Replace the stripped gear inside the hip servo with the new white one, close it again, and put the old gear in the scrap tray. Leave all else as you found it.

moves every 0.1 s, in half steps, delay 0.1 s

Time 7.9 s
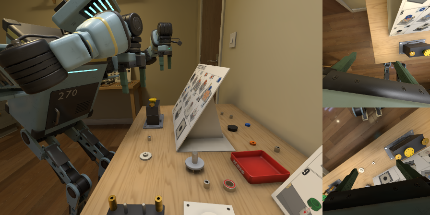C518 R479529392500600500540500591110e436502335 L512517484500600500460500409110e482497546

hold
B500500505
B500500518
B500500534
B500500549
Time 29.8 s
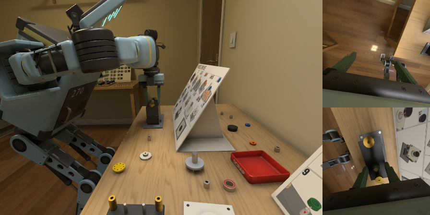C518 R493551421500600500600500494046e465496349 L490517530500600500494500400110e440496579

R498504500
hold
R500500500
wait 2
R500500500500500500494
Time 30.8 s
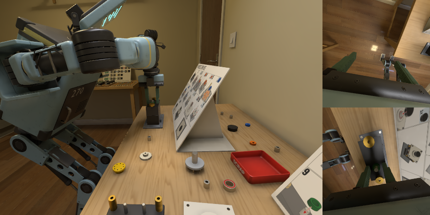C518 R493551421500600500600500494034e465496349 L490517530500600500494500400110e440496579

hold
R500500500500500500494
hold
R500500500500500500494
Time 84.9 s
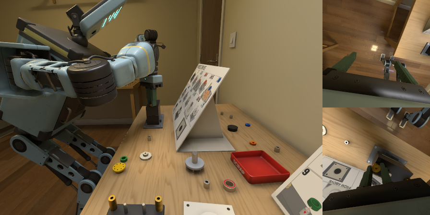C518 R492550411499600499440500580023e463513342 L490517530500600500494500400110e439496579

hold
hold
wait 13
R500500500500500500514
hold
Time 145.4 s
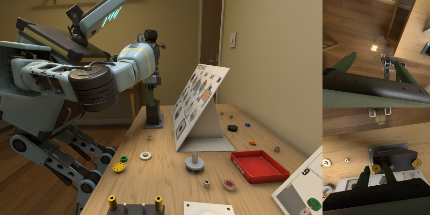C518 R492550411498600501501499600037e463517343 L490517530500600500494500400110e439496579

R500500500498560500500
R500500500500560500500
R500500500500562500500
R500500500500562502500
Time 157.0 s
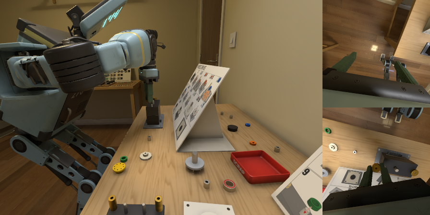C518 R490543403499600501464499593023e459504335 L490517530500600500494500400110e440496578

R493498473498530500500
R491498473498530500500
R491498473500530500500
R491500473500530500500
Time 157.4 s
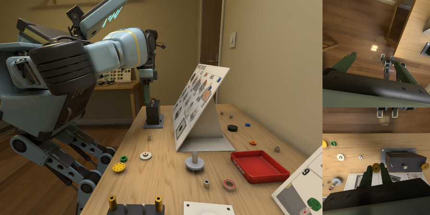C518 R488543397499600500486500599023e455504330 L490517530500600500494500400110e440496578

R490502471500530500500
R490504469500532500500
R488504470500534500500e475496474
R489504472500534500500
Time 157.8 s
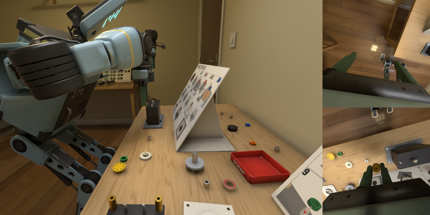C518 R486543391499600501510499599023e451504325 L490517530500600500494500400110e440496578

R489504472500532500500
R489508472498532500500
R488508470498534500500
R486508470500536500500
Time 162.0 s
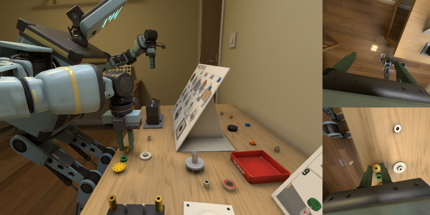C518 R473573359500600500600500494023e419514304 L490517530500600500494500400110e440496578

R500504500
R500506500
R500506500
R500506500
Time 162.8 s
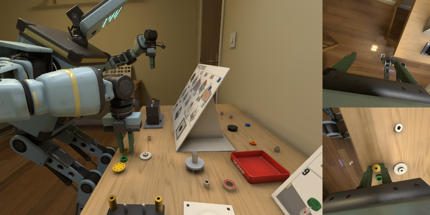C518 R473575359500600500600500494023e419514304 L489517530500600500494500400110e440496578

hold
hold
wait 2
R500500500500500500515
R500500500500500500514
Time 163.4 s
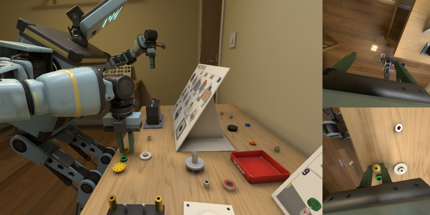C518 R473575359500600500600500494023e419514304 L490517530500600500494500400110e440496578

hold
hold
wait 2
R500490500
R500478500
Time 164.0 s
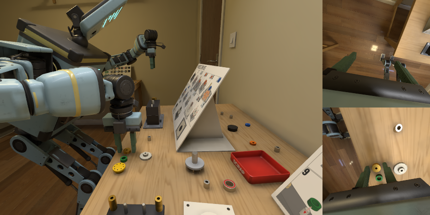C518 R473574359500600500600500494037e419514304 L490517530500600500494500400110e440496578

R500468500
R500462500
R500454500
R500448502
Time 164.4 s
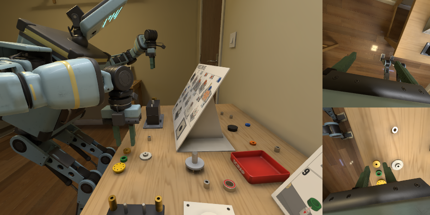C518 R473567359500600500600500494037e418513304 L490517530500600500494500400110e440496578

R501444508
R507440517
R514444532
R519452547
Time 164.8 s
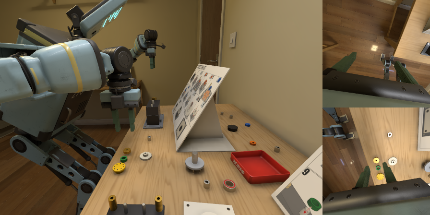C518 R474554361500600500600500494037e421510305 L489517530500600500494500400110e440496578

R524462561e565484532
R527472568e571484540
R532478573e574488547
R533478575e571488550
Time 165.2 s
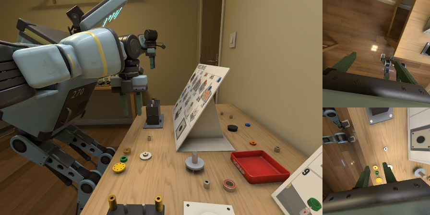C518 R479547375500600500600500494037e434507311 L489517530500600500494500400110e440496578

R531480576
R529482578
R527486580
R524488583
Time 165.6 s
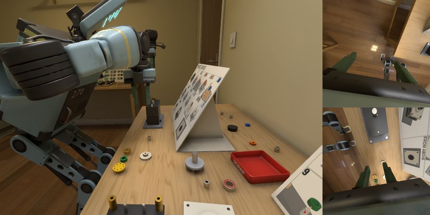C518 R485542392500600500600500494037e449504323 L490517530500600500494500400110e440496578

R520492584
R516496584
R515500581
R515500579e537488568
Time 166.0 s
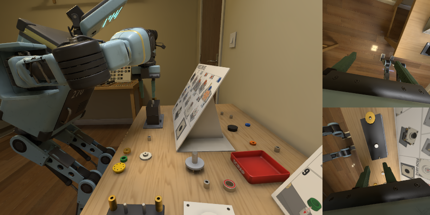C518 R489541410499600500600501494037e461503338 L490517530500600500494500400110e440496578

R515502577
R512500575
R510500571
R509502568
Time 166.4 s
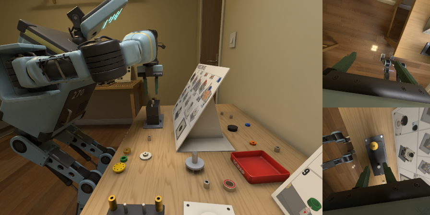C518 R492541427500600500600500494037e468501353 L490517530500600500494500400110e440497578

R509510557
R506520544
R504532524
R501538508
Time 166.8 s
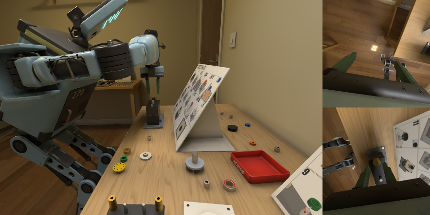C518 R493544438500600500600500494037e471502365 L490517530500600500494500400110e440497578

R500534500
R500526500
R502514500
hold
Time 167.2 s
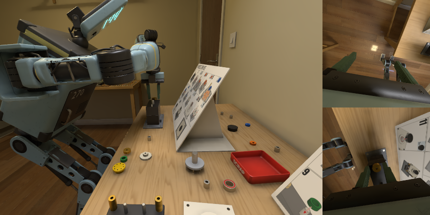C518 R494551439500600500600500494037e472506365 L490517530500600500494500400110e440497578

hold
hold
R498500500500500500494
hold
R500500500500500500494
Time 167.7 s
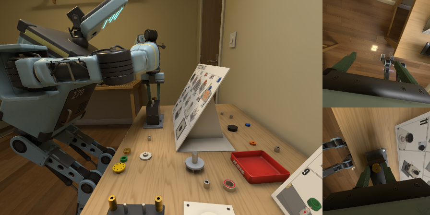C518 R494551439500600500600500494031e471506365 L490517530500600500494500400110e440497578

hold
R498500500500500500494
hold
R498500500
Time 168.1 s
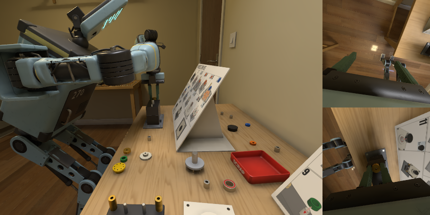C518 R494551439500600500600500494023e472506365 L490517530500600500494500400110e440497578

hold
R500500500500500500494
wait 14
R500500500500494500500
R500500500500482500500
R500500500500472500500
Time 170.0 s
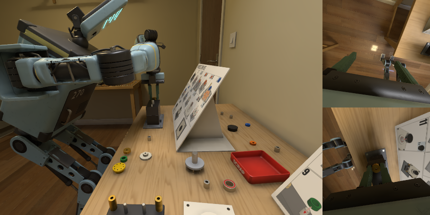C518 R494551439500600500600500496023e471506365 L490517530500600500494500400110e440497578

R500500500500468500500
R500500500500468500500
R500500500500468500500
R500500500500468500500
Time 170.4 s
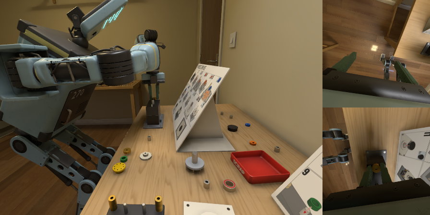C518 R494551439500600500598500518023e472506365 L490517530500600500494500400110e440497578

R500500500500470500500
R500500500500470500500
R500500500500470500500
R500500500500470500500
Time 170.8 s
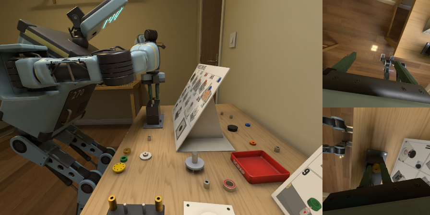C518 R494551438500600500592500540023e472506365 L490517530500600500494500400110e440497578

R500500500500468500500
R500500500500468500500
R500500500500470500500
R500500500500470500500
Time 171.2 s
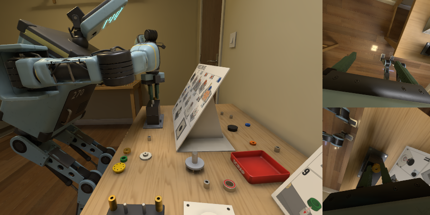C518 R494551438500600500580500561023e472507365 L490517530500600500494500400110e440497578

R500500500500470500500
R500500500500470500500
R500500500500470500500
R500500500500476500500
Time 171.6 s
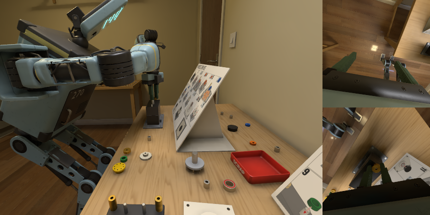C518 R494551438500600500564500577023e472507365 L490517530500600500494500400110e440497578

hold
hold
hold
R500500500500486500500
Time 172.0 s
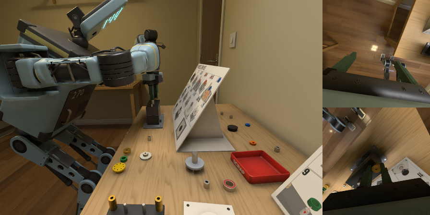C518 R494551438500600500555500583023e472507365 L490517530500600500494500400110e440497578

R500500500500462500500
R500500500500444500500
R500500500500438500500
R500500500500438500500
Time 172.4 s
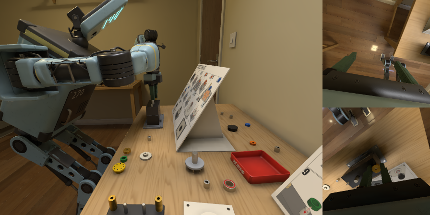C518 R494551438500600500533500594023e472507365 L490517530500600500494500400110e440497578

R500500500500438500500
R500500500500438500500
R500500500500440500500
R500500500500440500500
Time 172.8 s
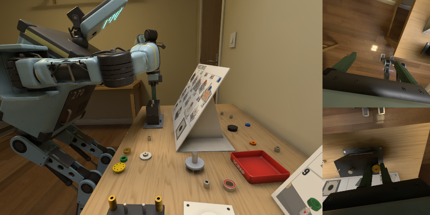C518 R494551438500600500487500599023e472507365 L490517530500600500494500400110e440497578

R500500500500438500500
R500500500500438500500
R500500500500438500500
R500500500500452500500
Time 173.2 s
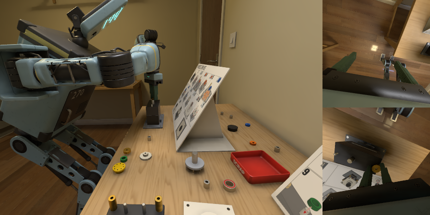C518 R494551438500600500444500583023e472508365 L490517530500600500494500400110e440497578

R500500500500478500500
hold
hold
hold
hold
R500498500
hold
hold
R500496500
R500500500
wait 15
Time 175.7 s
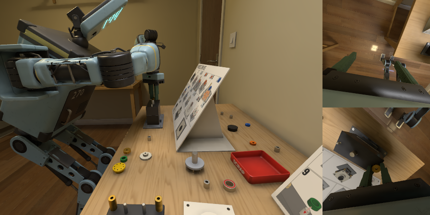C518 R494551438500600500428500569023e472508365 L490517530500600500494500400110e440497578

hold
R500500500500500500514
hold
hold
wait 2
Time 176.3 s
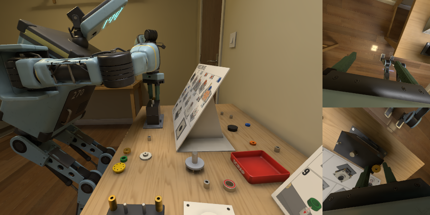C518 R494551438500600500428500569037e472508365 L490517530500600500494500400110e440497578

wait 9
R500500500500510500500
R500500500500534500500
R500500500500554500500
R500500500500560500500
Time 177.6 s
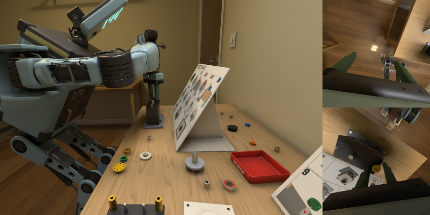C518 R494551438500600500440500580037e472508365 L490517530500600500494500400110e440497578

R500500500500560500500
R500500500500562500500
R500500502500562500500
R500500502500562500500
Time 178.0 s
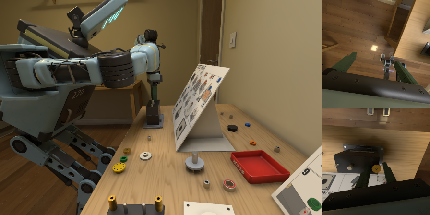C518 R494551438500600500483500598037e472508365 L490517530500600500494500400110e440497578

R502500500500560500500
R502500500500560500500
R500500500500562500500
R498500500500562500500
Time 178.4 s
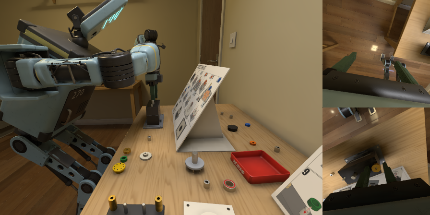C518 R494551438500600500528500596037e472508366 L490517530500600500494500400110e440497578

R498500500500562500500
R500500500500562500500
R500500500500560500500
R500500500500560500500
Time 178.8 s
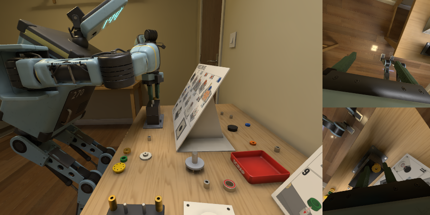C518 R494551438500600500569500573037e472508366 L490517530500600500494500400110e440497578

R500500500500562500500
R500500500500562500500
R500500500500562500500
R500500500500560500500
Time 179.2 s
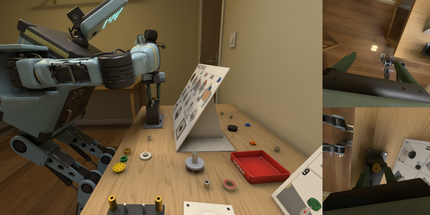C518 R494551438500600500594500534037e472508366 L490517530500600500494500400110e440497578

R500500500500560500500
R500500500500562500500
R500500500500562500500
R500500500500562498500
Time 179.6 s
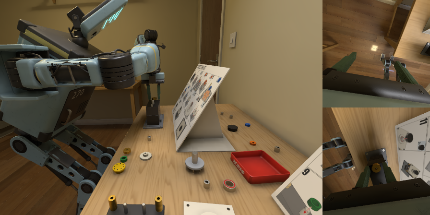C518 R494551438500600500599500488037e472509365 L490517530500600500494500400110e440497578

R500500500500560498500
R500500500500560500500
R502500500500562500500
R500500500500552500500
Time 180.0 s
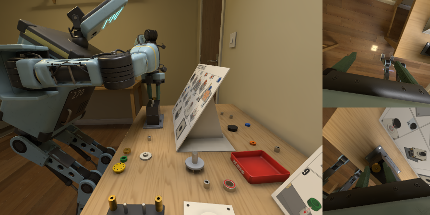C518 R494551438500600500584500445037e472509365 L490517530500600500494500400110e440497578

R500500500500528500500
hold
hold
hold
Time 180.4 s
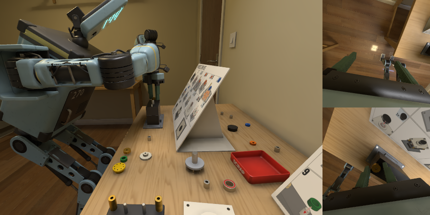C518 R494551438500600500572500431037e472509365 L490517530500600500494500400110e440497578

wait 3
R498500500500500500494
hold
R500500500500500500494
hold
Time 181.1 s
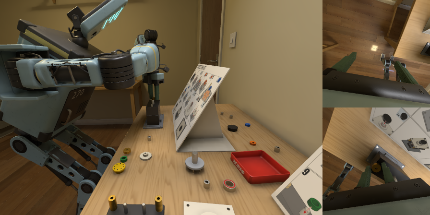C518 R494551438500600500572500431027e472509365 L490517530500600500494500400110e440497578

R500500500500500500494
hold
R500500500500500500494
hold
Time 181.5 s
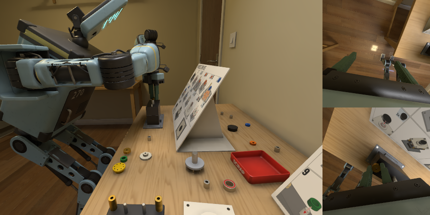C518 R494551438500600500572500431023e472509365 L490517530500600500494500400110e440497578

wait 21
R500500500500488500500
R500500500500458500500
R500500500500432500500
R500500500500422500500
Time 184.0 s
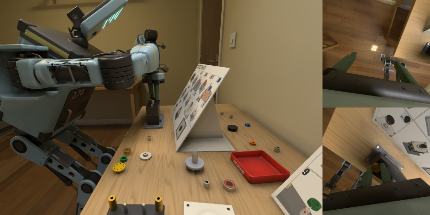C518 R494551438500600500581500442023e472509365 L490517530500600500494500400110e440497578

R500500500500420500500
R500500500500420500500
R500500500500420500500
R500500500500420500500
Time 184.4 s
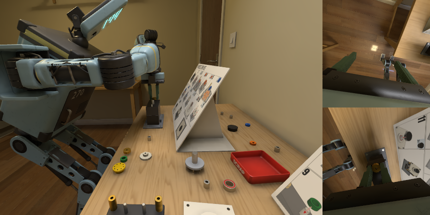C518 R494551438500600500600500498023e472509365 L490517530500600500494500400110e440497578

R500500500500422500500
R500500500500422500500
R500500500500420500500
R500500500500420500500
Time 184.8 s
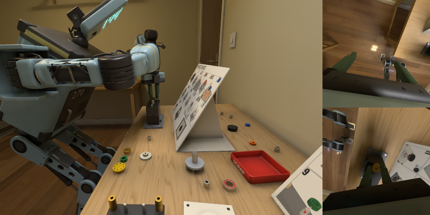C518 R494551438500600500584500554023e472509365 L490517530500600500494500400110e440497578

R500500500500420500500
R500500500500420500500
R500500500500422500500
R500500500500422500500
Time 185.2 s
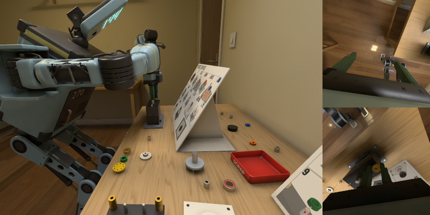C518 R494551438500600500539500592023e472509365 L490517530500600500494500400110e440497578

R500500500500420500500
R500500500500420500500
R500500500500420500500
R500500500500420500500
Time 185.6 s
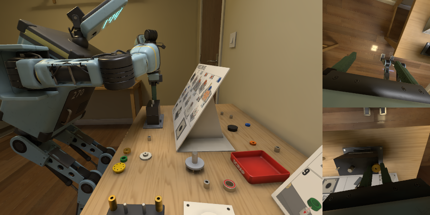C518 R494551438500600500480500598023e472509366 L490517530500600500494500400110e440497578

R500500500500422500500
R500500500500434500500
R500500500500464500500
hold
